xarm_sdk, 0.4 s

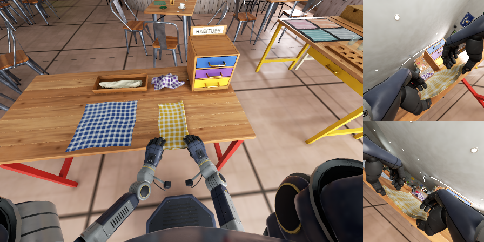R 419 -66 13, 72 27 -64, 60 23 77, 25, tips 15 28 124, 21 68 125, 4 68 125, -13 65 122, -28 69 110. L 419 58 13, 72 -26 -64, -61 22 -76, 27, tips 15 -25 124, 21 -67 125, 4 -67 125, -13 -66 122, -28 -68 109. Base. Head -6 54. Camera 103 -7 662, 58 -6 -81, -10 -100 0
right.set_servo_cartesian([418.7, -66.0, 12.6, 130.0, 0.1, 110.4])
right.set_gripper_position(220)
right.move_thumb(15.4, 27.9, 123.6)
right.move_index(20.9, 67.6, 124.6)
right.move_middle(3.8, 67.7, 124.8)
right.move_ring(-12.8, 65.4, 122.0)
right.move_little(-27.6, 68.5, 109.6)
left.set_servo_cartesian([419.5, 58.4, 12.8, -130.1, 0.2, -109.8])
left.set_gripper_position(239)
left.move_thumb(15.3, -24.9, 124.2)
left.move_index(21.0, -66.5, 125.4)
left.move_middle(3.8, -67.2, 125.4)
left.move_ring(-12.8, -66.3, 121.9)
left.move_little(-28.0, -68.4, 109.5)
base.move(0.0, 0.0, 0.0)
head.move(-5.6, 54.4)

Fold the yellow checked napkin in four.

right.set_servo_cartesian([423.7, -66.1, 12.2, 130.0, 0.1, 110.4])
right.set_gripper_position(189)
right.move_thumb(15.1, 30.2, 123.3)
right.move_index(20.9, 64.9, 124.7)
right.move_middle(3.9, 66.6, 125.1)
right.move_ring(-12.8, 64.3, 121.4)
right.move_little(-27.6, 66.0, 109.1)
left.set_servo_cartesian([421.1, 58.4, 12.4, -130.1, 0.2, -109.9])
left.set_gripper_position(219)
left.move_thumb(15.0, -26.5, 124.5)
left.move_index(21.0, -66.5, 124.9)
left.move_middle(3.8, -66.2, 125.9)
left.move_ring(-12.8, -64.4, 121.4)
left.move_little(-27.1, -65.8, 109.5)
base.move(-0.1, 0.1, 0.0)
